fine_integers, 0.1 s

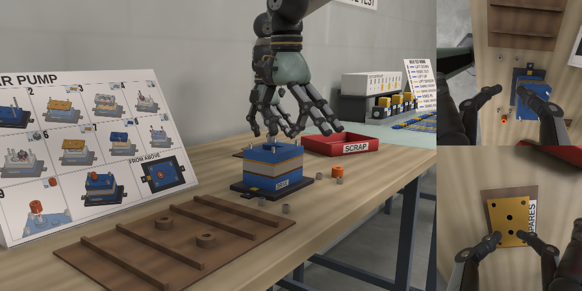R 644 -237 70, 0 1 -100, -100 1 0, 24, tips 0 -22 145, 23 103 129, 0 20 147, -23 102 129. L 372 88 155, 0 1 -100, 100 0 0, 24, tips 0 22 145, 23 -102 129, 0 -20 146, -23 -103 129. Base. Camera -32 737 287, 65 -73 -21, -75 -66 -1
64375,-23709,6975,-22088,22296,73,2436,0,-2206,14535,2303,10299,12861,0,2000,14652,-2303,10234,12929,37174,8841,15458,-22265,-22156,-112,2387,0,2156,14515,2303,-10238,12935,0,-2000,14650,-2303,-10270,12898,0,0,0

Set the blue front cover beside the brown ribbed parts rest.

64404,-23747,6944,-22090,22299,68,2440,0,-2299,14548,2303,10292,12869,0,2041,14641,-2303,10227,12936,39939,5544,15827,-22259,-22136,-110,2417,0,2171,14512,2303,-10232,12942,0,-2012,14689,-2303,-10264,12905,-5,-5,-1
